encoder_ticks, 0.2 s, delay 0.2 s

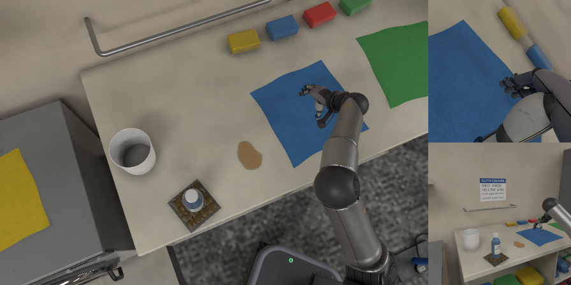R joints 135 16 -78 98 -90 52 99, 326 -591 948, 4 1 -100, 75 -67 3, 81, tips 13 -11 103, 18 89 104, 3 90 105, -10 90 102. Torso joints 680. Camera 460 -54 1877, 11 -30 -95, -93 -38 1
3579,2234,1164,3165,1027,2635,3176,81,13,-11,103,18,89,104,3,90,105,-10,90,102,680

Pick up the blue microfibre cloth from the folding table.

3562,2256,1181,3161,1059,2607,3132,81,13,-11,104,18,89,104,3,89,105,-11,90,102,680
